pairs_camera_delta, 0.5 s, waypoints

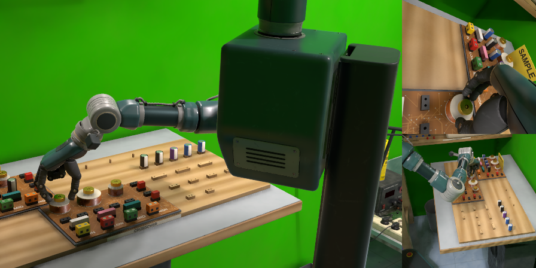R -327 141 1390, -4 93 37, -99 1 -11, 35, tips 15 21 124, 24 71 125, 6 72 126, -10 41 61, -22 40 55. Base. Camera 705, 4 -93 -36

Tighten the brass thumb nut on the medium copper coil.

position x=-1 y=-1 z=+0 rotation rx=+1.9 ry=-52.1 rz=-20.2 grip=-1 thumb thumb_x=+0 thumb_y=+1 thumb_z=+0 index index_x=+0 index_y=+0 index_z=+0 middle middle_x=+0 middle_y=+0 middle_z=+0 ring ring_x=+0 ring_y=+0 ring_z=+4 little little_x=+0 little_y=+0 little_z=+3 | base forward=+0 left=+0 turn_left=+0.0
